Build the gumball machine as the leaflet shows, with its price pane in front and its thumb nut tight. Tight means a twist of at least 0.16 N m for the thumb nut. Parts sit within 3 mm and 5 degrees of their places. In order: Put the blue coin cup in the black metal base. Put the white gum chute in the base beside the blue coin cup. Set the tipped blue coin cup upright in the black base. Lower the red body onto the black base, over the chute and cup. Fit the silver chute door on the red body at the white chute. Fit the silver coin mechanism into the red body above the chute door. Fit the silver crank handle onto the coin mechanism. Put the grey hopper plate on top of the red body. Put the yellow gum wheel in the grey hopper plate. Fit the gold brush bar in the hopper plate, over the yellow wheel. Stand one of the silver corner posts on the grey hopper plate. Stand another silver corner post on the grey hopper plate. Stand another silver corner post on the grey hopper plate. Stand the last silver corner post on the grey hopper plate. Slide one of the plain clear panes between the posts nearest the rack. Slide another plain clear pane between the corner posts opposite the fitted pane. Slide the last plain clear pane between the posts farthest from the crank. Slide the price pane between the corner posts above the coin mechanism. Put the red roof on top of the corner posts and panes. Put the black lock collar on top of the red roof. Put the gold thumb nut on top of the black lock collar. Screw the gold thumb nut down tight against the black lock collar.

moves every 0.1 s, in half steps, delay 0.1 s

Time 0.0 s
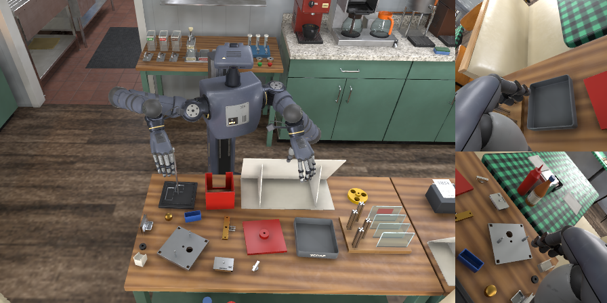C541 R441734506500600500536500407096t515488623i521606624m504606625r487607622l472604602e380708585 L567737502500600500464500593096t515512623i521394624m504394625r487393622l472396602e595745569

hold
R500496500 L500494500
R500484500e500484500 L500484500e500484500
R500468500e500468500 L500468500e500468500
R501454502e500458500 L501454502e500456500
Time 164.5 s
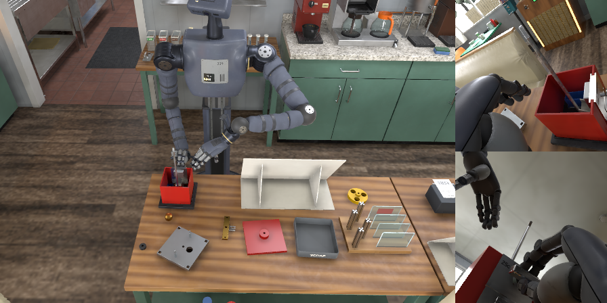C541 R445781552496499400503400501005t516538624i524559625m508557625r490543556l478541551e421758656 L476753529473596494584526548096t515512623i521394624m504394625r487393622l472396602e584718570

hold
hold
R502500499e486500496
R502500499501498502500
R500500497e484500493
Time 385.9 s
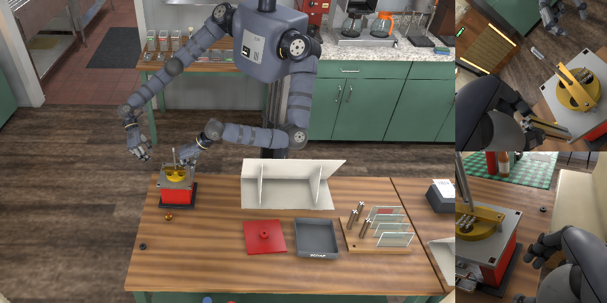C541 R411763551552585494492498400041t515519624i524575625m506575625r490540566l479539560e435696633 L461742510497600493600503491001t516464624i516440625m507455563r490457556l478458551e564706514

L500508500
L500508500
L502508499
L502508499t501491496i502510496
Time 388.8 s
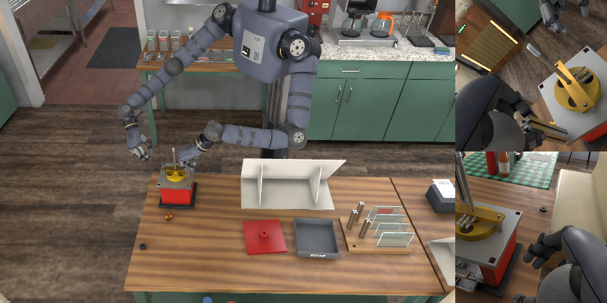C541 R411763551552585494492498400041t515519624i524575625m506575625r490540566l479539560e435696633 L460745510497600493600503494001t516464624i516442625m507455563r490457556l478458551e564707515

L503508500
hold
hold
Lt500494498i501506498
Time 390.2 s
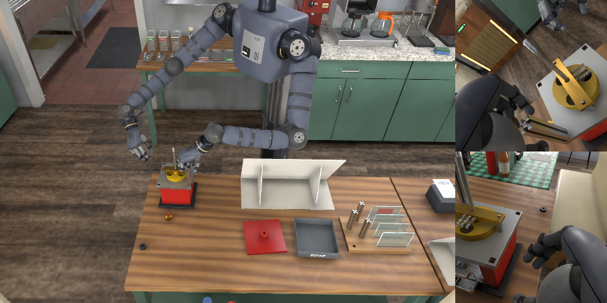C541 R411763551552585494492498400041t515519624i524575625m506575625r490540566l479539560e435696633 L460747510497600493600503494024t515480624i515425625m506457571r490459562l478460556e565708516

Lr500500502l500500502
Lt500501500r500500502
Lr500500502
L500500500r500500502l500500501
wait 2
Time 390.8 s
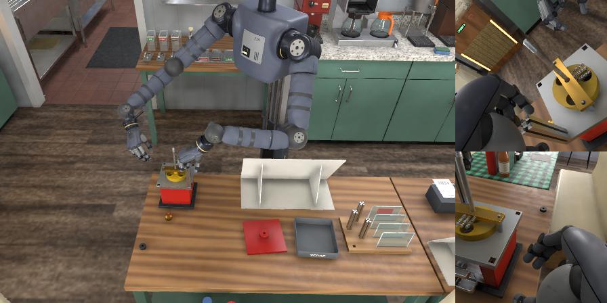C541 R411763551552585494492498400041t515519624i524575625m506575625r490540566l479539560e435696633 L460747510497600493600503494026t515481624i515425625m507457574r490459566l478460559e564708516

L498492501l501501501
L500484503
L503470500
L511460494500498500500
L534466475500490500500
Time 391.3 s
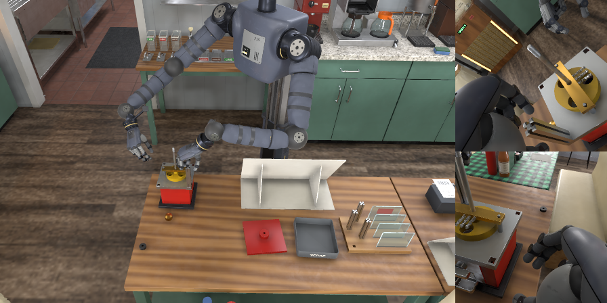C541 R411763551552585494492498400041t515519624i524575625m506575625r490540566l479539560e435696633 L461742510497600493600503494026t515481624i515425625m507457574r490459566l479461560e565706514

L557478457500482500500
L573486444500478500500
L578492440500480500500
L577498443502480499500
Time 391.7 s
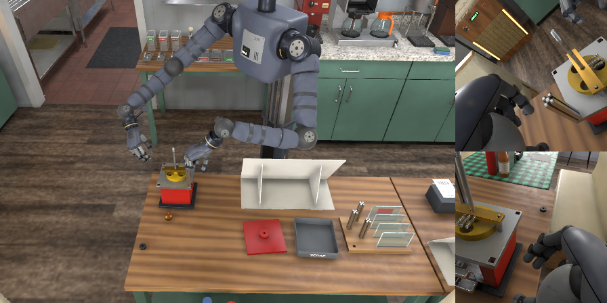C541 R411763551552585494492498400041t515519624i524575625m506575625r490540566l479539560e435696633 L474737500497600492600503508026t515481624i515425625m507457574r490459566l479461560e579704511

L576500444503480500500
L579500445501478502500
L581500445500478500500
L580504446502478499500
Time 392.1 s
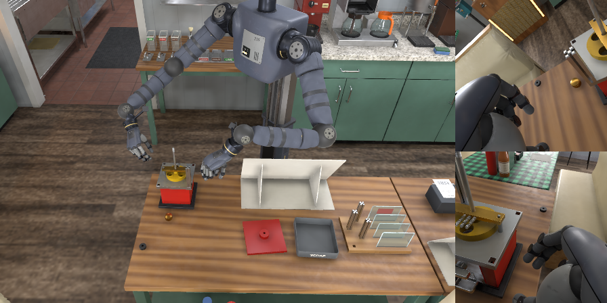C541 R411763551552585494492497400041t515519624i524575625m506575625r490540566l479539560e435696633 L491737487498600493597504524026t515481624i515425625m507457574r490459566l479461560e595698510

L578510447503476500500e560480511
L580514449501476502500
L582516449500478500500
L585518452502478499500
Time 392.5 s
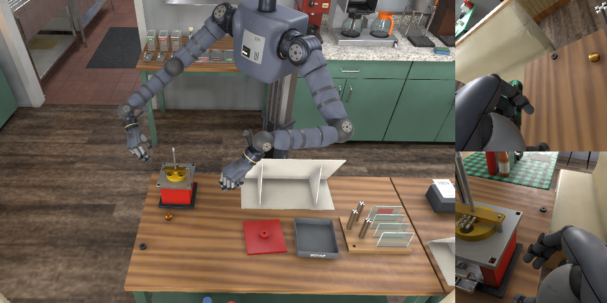C541 R411763551552585494492498400041t515519624i524575625m506575625r490540566l479539560e435696633 L509739476498600494591504541026t515481624i515425625m507457574r490459566l479461560e609693513

L590520459502476499500
L592520467501474502500
L594518476501474502500
L592516487502474499500
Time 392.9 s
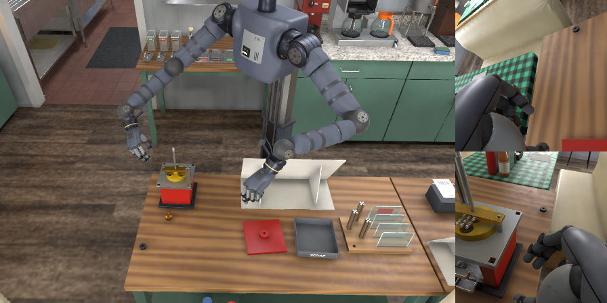C541 R411763551552585494492498400041t515519624i524575625m506575625r490540566l479539560e435696633 L529743467499600495582504557026t515481624i515425625m507457574r490459566l479461560e623685518

L592514496502472499500e550488550
L592514500500470500500
L594514502502470499500
L594514502502470499500
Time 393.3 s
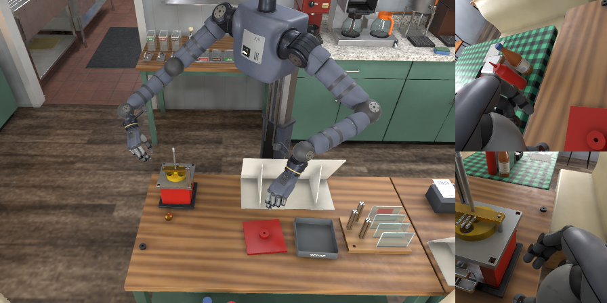C541 R411763551552585494492498400041t515519624i524575625m506575625r490540566l479539560e435696633 L549747466499600496568503573026t515481624i515425625m507457574r490459566l479461560e633683530

L597514502502470499500
L598514504502470499500
L596514505503468500500
L596518505503468500500
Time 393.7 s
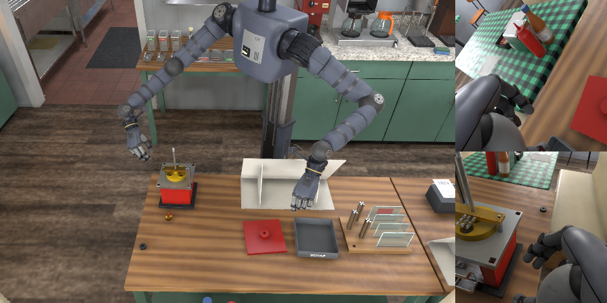C541 R411763551552585494492497400041t515519624i524575625m506575625r490540566l479539560e435696633 L571749466500600497549502587026t515481624i515425625m507457574r490459566l479461560e640684545

L595522503500470500500
L595524503500470500500
L595524506502470499500
L592522509502474499500
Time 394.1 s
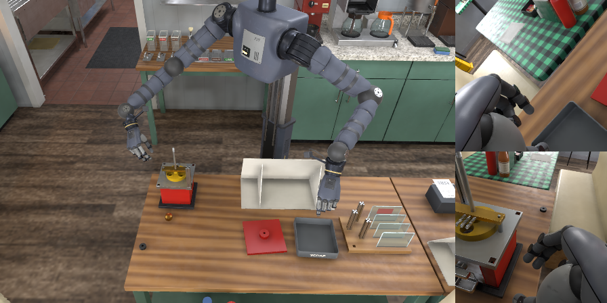C541 R411763551552585494492497400041t515519624i524575625m506575625r490540566l479539560e435696633 L592754467499600498527502596026t515481624i515425625m507457574r490459566l479461560e642685557

L589520508502478499500e503504542
L590518507502482499500e497510538
L589516503500486500500e492516535
L592516503500488500500e489518532
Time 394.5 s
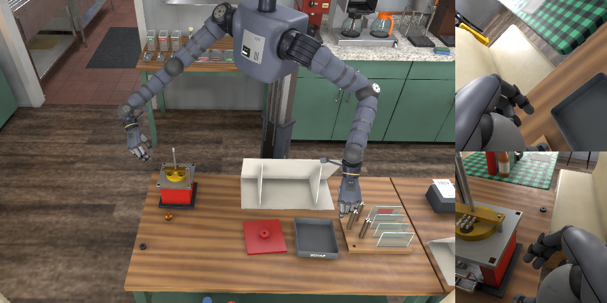C541 R411763551552585494492497400041t515519624i524575625m506575625r490540566l479539560e435696633 L612758469500600499512501599026t515481624i515425625m507457574r490459566l479461560e642687566

L595522506500488500500e492512522
L591532504500488500500
L582540501500488500500
L554546497
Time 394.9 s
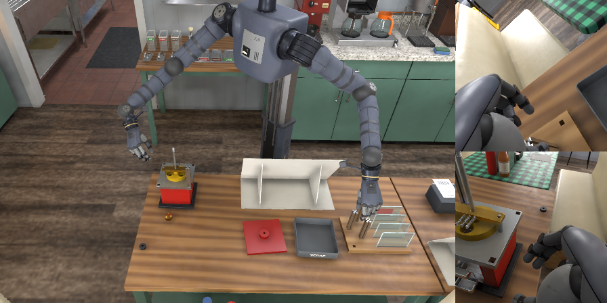C541 R411763551552585494492497400041t515519624i524575625m506575625r490540566l479539560e435696633 L633764469499600500502500600026t515482624i515425625m507457574r490459566l479461560e641688567

L524544498
L507534499
L500524500
L497520500
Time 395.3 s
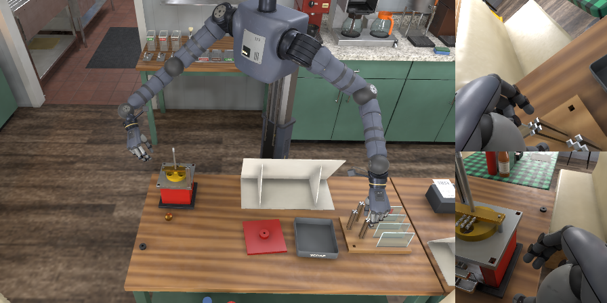C541 R411763551552585494492498400041t515519624i524575625m506575625r490540566l479539560e435696633 L638773469499600500501500600026t515482624i515425625m507457574r490459566l479461560e640690564

L500516500
L502512499
L500508500
hold
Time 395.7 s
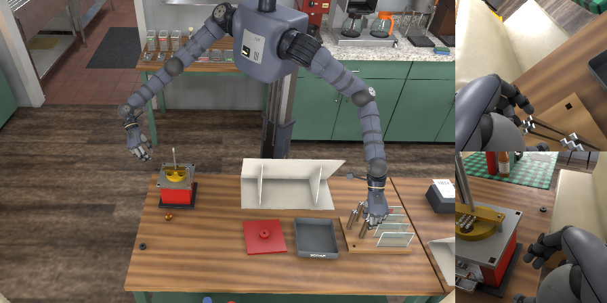C541 R411763551552585494492498400041t515519624i524575625m506575625r490540566l479539560e435696633 L638776469499600500501500600026t515482624i515425625m507457574r490459566l479461560e639691563

hold
hold
hold
L503498500
Lt500497500i500503500
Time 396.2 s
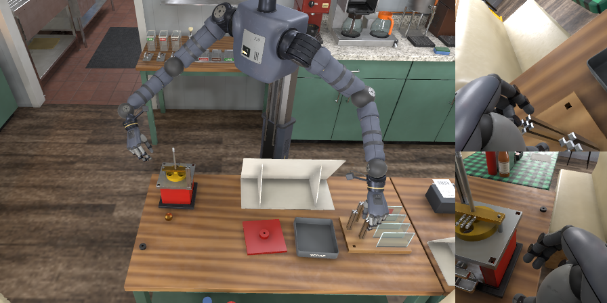C541 R411763551552585494492498400041t515519624i524575625m506575625r490540566l479539560e435696633 L638776469499600500501500600026t515482624i515425625m507457574r490459566l479461560e639691563

L503498500t500496500i500504500
hold
Lt500496500i500504500
Li500504500
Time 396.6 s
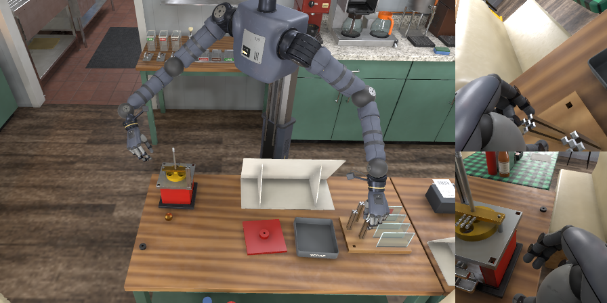C541 R411763551552585494492498400041t515519624i524575625m506575625r490540566l479539560e435696633 L638776469499600500501500600020t515478624i515429625m507457574r490459566l479461560e639690563

Lt500497500i500504500
Lt500497500i500504500
Lt500497500i500504500
Lt500497500i500504500
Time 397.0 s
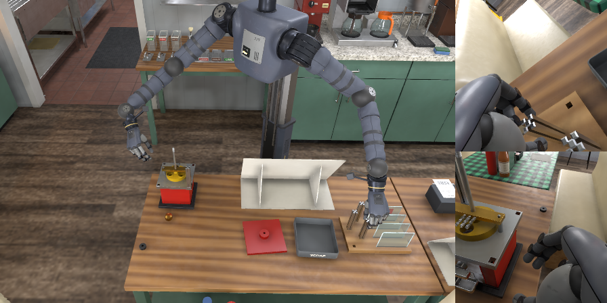C541 R411763551552585494492498400041t515519624i524575625m506575625r490540566l479539560e435696633 L638776469499600500501500600014t515474624i515434625m507457574r490459566l479461560e639690563

Lt500497500i500504500
Lt500497500i500504500
Lt500497500i500504500
Lt500496500i501504500
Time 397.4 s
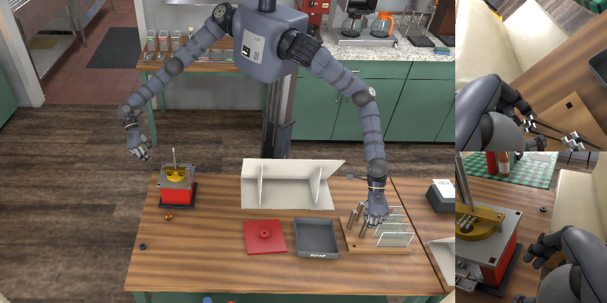C541 R411763551552585494492498400041t515519624i524575625m506575625r490540566l479539560e435696633 L638776469499600500501500600009t515471624i515438625m507457574r490459566l479461560e639691563

Li501504500
Lt500501500i500501500
Lt501494498i501508497m500500499r500500499l500500499
Lt501485495i502515494m500500497r500500497l500500497
Lt502478493i503519492l501500497
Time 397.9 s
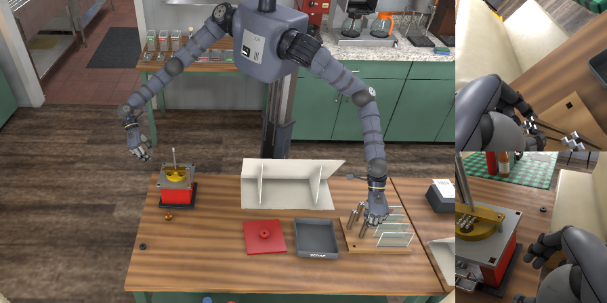C541 R411763551552585494492498400041t515519624i524575625m506575625r490540566l479539560e435696633 L638776469499600500501500600004t515469624i516442625m507457573r490459566l479461559e639691563

Lt501485495i502514495m500500497r500500497
Lm500500497r500500497l501499497
L499496498i503515494m500500497
L500490497t502485495m500500497r500500497
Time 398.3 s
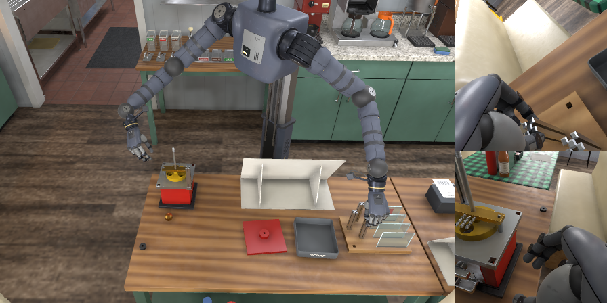C541 R411763551552585494492498400041t515519624i524575625m506575625r490540566l479539560e435696633 L638776469499600500501500600001t515466623i516443624m507457569r490460562l480461556e639691563

L500486497m500500497r500500497l500500498
L500484500i502516493m500500497l500500498
L500480500t502484494m500500497r500499497l500500498
L503478500t502483494m500500497l500499498
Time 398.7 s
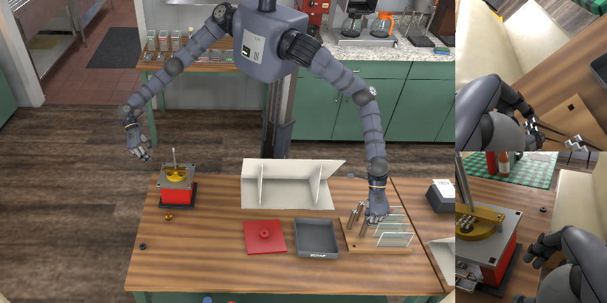C541 R411763551552585494492498400041t515519624i524575625m506575625r490540566l479539560e435696633 L638773468499600500501500600001t515466623i516444624m507456566r490460559l479460553e640689564

L503474500m500499498
L500472500t501484495i503515494r499499498
L500470500e503496510
L496470501m500499499r500499499l500499499e496506514
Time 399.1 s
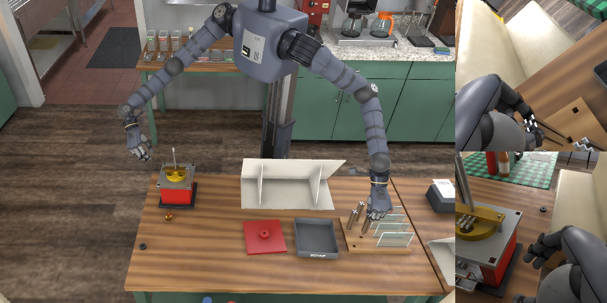C541 R411763551552585494492498400041t515519624i524575625m506575625r490540566l479539560e435696633 L639767468500600500501500600000t516463623i517445624m507456563r490458557l479459551e642687566

L480472501500502500500i502517492r500498499e490516516
L462474500500506500500
L439470495500512500500
L420464490500514500500
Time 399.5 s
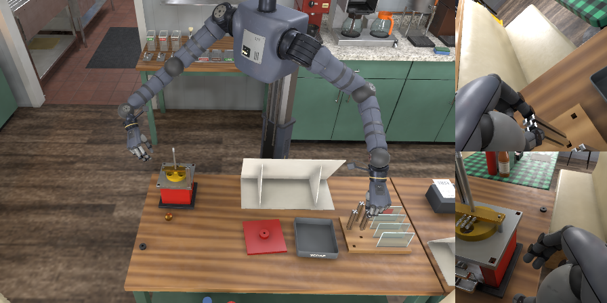C541 R411763551552585494492497400041t515519624i524575625m506575625r490540566l479539560e435696633 L633761468499600499504501600000t516463623i517445624m507455563r490457556l478458550e640689568

L410460487500516500500
L408458487501516502500
L407464490501516502500
L408472494500516500500
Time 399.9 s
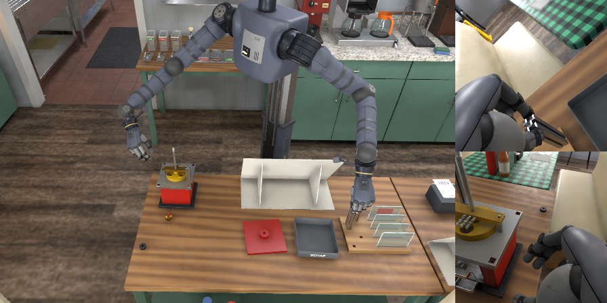C541 R411763551552585494492498400041t515519624i524575625m506575625r490540566l479539560e435696633 L613752466499600500516500599000t516463623i517445624m507455563r490457556l478458550e640690564

L408474497498518501500
L408474500498522501500
L406474501501526502500
L407476503501528502500
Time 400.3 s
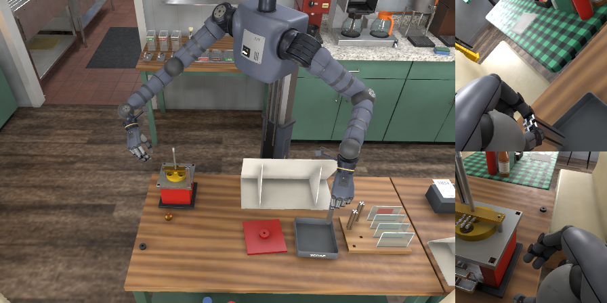C541 R411763551552585494492498400041t515519624i524575625m506575625r490540566l479539560e435696633 L592747465499600499531501595000t516463623i517445624m507455563r490457556l478458550e638691558

L405478499498530501500
L403480498498530501500
L402484496501528502500
L403490498501528502500
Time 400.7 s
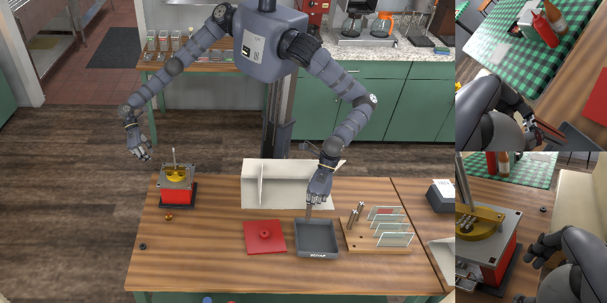C541 R411763551552585494492498400041t515519624i524575625m506575625r490540566l479539560e435696633 L571742465499600499551501586000t516463623i517446624m507455563r490457556l478458550e635691545

L404490502498528501500
L406486504498528501500
L406486504500528503500
L404490502500528503500
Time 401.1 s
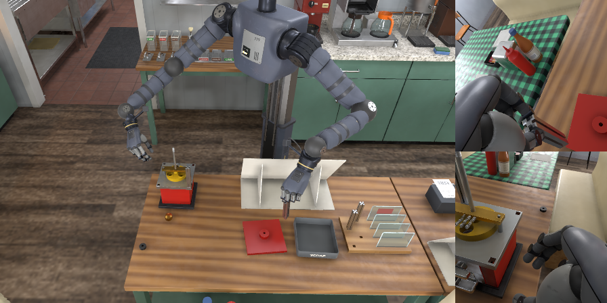C541 R411763551552585494492498400041t515519624i524575625m506575625r490540566l479539560e435696633 L550740466499600499569502573000t516463623i517446624m507455563r490457556l478458550e629690531

L404492502500528503500
L404492505498524501500
L401490510498522501500
L397490516500522503500
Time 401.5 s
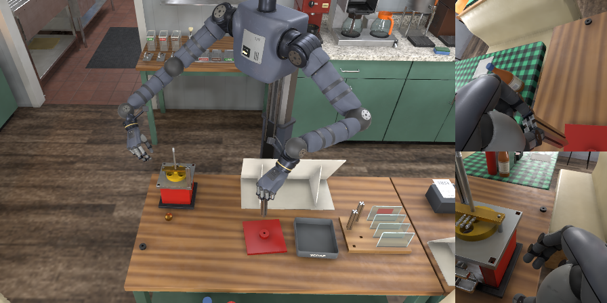C541 R411763551552585494492498400041t515519624i524575625m506575625r490540566l479539560e435696633 L528738467498600499582502558000t516463623i517446624m507455563r490457556l478458550e617692519

L398488520500522503500
L401488523500522500500
L405490525500522500500
L407494528500520503500
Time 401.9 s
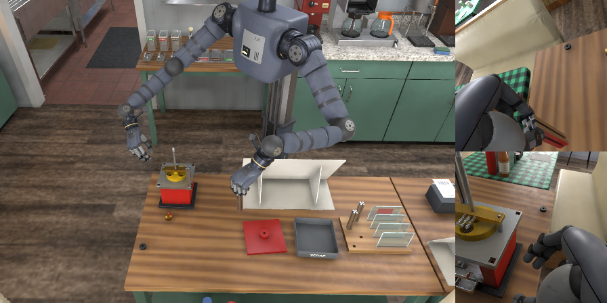C541 R411763551552585494492498400041t515519624i524575625m506575625r490540566l479539560e435696633 L506736471498600500590502543000t516463623i517446624m507455563r490457556l478458550e600698512

L409494530500520503500
L408494533498522501500
L409496534498522501500
L409498534501520502500
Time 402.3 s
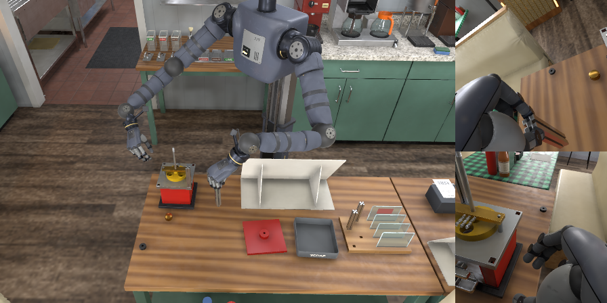C541 R411763551552585494492498400041t515519624i524575625m506575625r490540566l479539560e435696633 L486735478497600500596503528000t516463623i517446624m507455563r490457556l478458550e582702510

L408496535500520503500
L408494535498522501500
L407496534498518501500
L407500534498516501500
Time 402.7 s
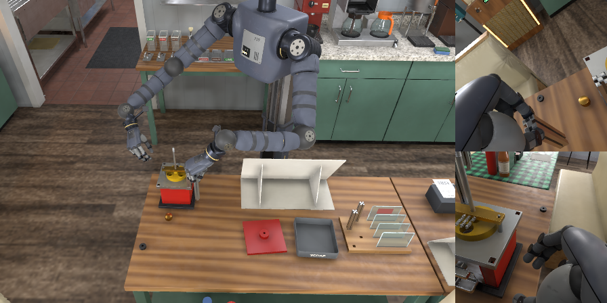C541 R411763551552585494492498400041t515519624i524575625m506575625r490540566l479539560e435696633 L465735486497600500599503512000t516463623i517446624m507455563r490457556l478458550e563702510

L407502534500514500500
L407502534500514500500
L410504541500514503500
L416504552500512503500
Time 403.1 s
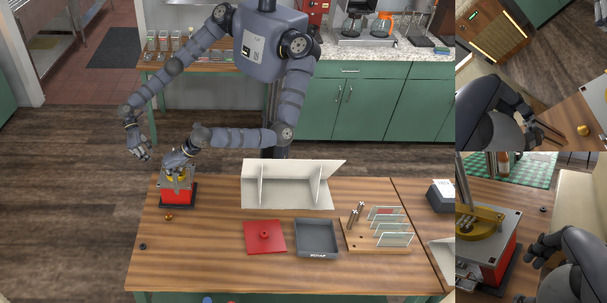C541 R411763551552585494492498400041t515519624i524575625m506575625r490540566l479539560e435696633 L444735494497600501600503500000t516463623i517446624m507455563r490457556l478458550e543699513

L427508566
L439512572498502501500
L459518558
L479522538
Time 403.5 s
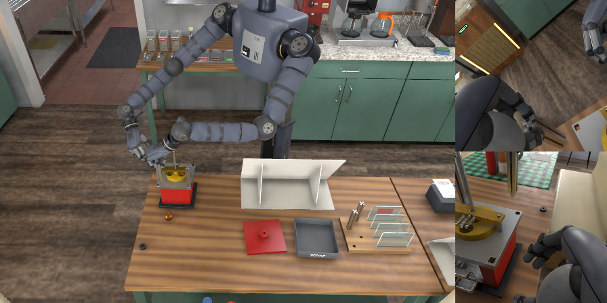C541 R411763551552585494492498400041t515519624i524575625m506575625r490540566l479539560e435696633 L429738508496600500600504496000t516463623i517446624m507455563r490457556l478458550e531698520

L494518518
L498506504
hold
hold
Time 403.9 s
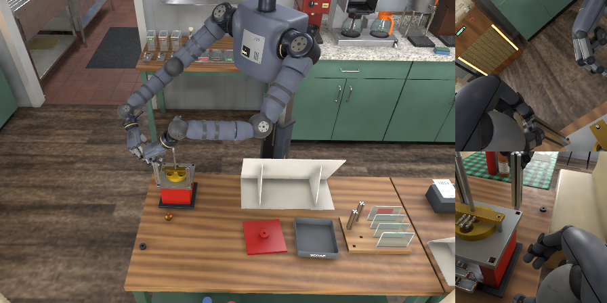C541 R411763551552585494492498400041t515519624i524575625m506575625r490540566l479539560e435696633 L427741511496600500600504496000t516463623i517446624m507455563r490457556l478458550e531699522

L502502499503500500500
L502506496505500503500
L502508493505502503500
L503506495507502502500
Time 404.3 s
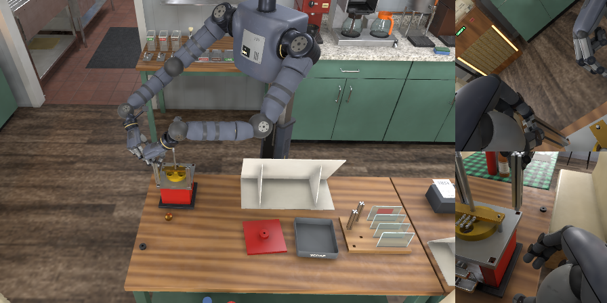C541 R411763551552585494492497400041t515519624i524575625m506575625r490540566l479539560e435696633 L427742511495600503600505496000t516463623i517446624m507455563r490457556l478458550e531699522

hold
hold
Lt500487496i502515494
Lt499494498i501509497
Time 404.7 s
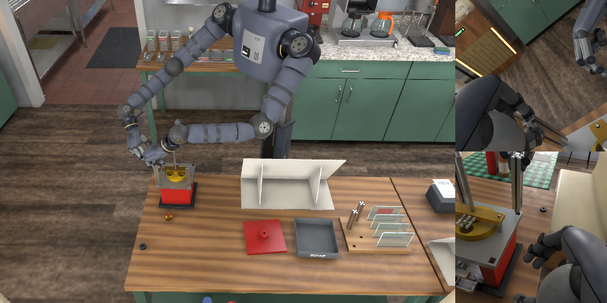C541 R411763551552585494492498400041t515519624i524575625m506575625r490540566l479539560e435696633 L427742510494600505600506495000t516463623i517446624m507455563r490457556l478458550e531699521

Lt499496499i501507498
L497500500t500495499
hold
L497502500t500493498i501507498
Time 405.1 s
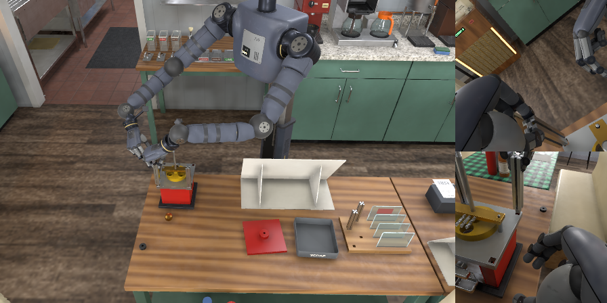C541 R411763551552585494492498400041t515519624i524575625m506575625r490540566l479539560e435696633 L427742510494600505600506495000t515464624i516446624m507455563r490457556l478458550e531699522

L497502500
L499502498
L503504497
L504506499
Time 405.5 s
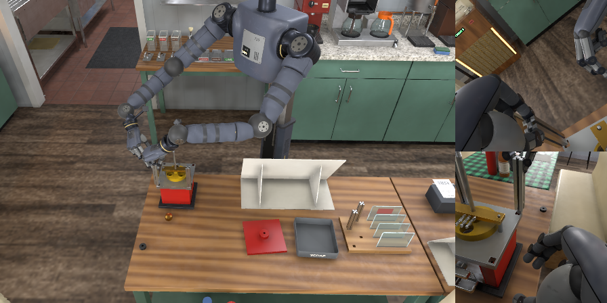C541 R411763551552585494492497400041t515519624i524575625m506575625r490540566l479539560e435696633 L426743510494600505600506495000t515464624i516446625m507455563r490457556l478458550e530699522

L503508500t501491498i502509497
Lt501489497i502511496
Lt501487496i502513495
Lt501485495i502516494
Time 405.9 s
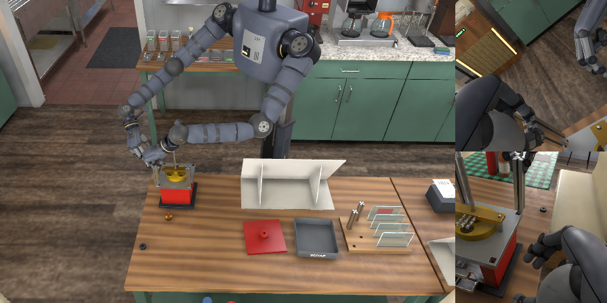C541 R411763551552585494492497400041t515519624i524575625m506575625r490540566l479539560e435696633 L427743510494600505600507495000t516464624i517446625m507455563r490457556l478458550e531699522

Lt502483494i503517492
Lt502481493i504519491
L502504499
L502500499t502480492i504520491
